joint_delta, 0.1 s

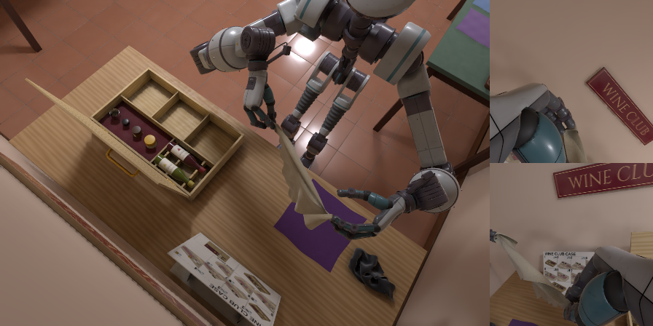R joints 87 33 -29 124 64 -95 80, 637 -27 1314, 0 64 -77, 100 -1 0, 0, tips 21 51 153, 30 64 155, 6 61 152. L joints 65 52 -8 109 77 -53 79, 769 291 1372, 32 -93 -17, -95 -32 0, 60, tips 21 -18 153, 30 -98 154, 6 -98 155. Torso joints 480. Base. Camera 1156 166 2197, -36 -18 -91, -59 80 8

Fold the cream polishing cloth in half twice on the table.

R499501502501501501498500t505537482i499472487m501491495 L500500500500500500500503t500500500i500500500m501494501 B500500500
